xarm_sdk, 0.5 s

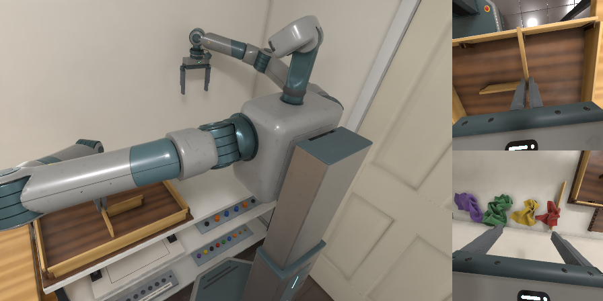R 718 -80 371, 0 0 -100, 0 100 0, 128. L 397 496 103, 0 0 -100, -1 100 0, 7. Base. Camera -352 576 855, 63 -55 -56, -59 -80 12
right.set_servo_cartesian([717.9, -80.2, 371.5, -179.9, -0.1, 180.0])
right.set_gripper_position(850)
left.set_servo_cartesian([396.7, 496.0, 102.8, -180.0, 0.0, -179.5])
left.set_gripper_position(48)
base.move(0.0, 0.0, 0.0)

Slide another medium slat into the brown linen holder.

right.set_servo_cartesian([717.8, -80.2, 371.5, -179.9, 0.0, 180.0])
left.set_servo_cartesian([397.4, 497.2, 84.2, -180.1, 0.1, -179.5])
left.set_gripper_position(0)
base.move(0.1, 0.1, 0.0)
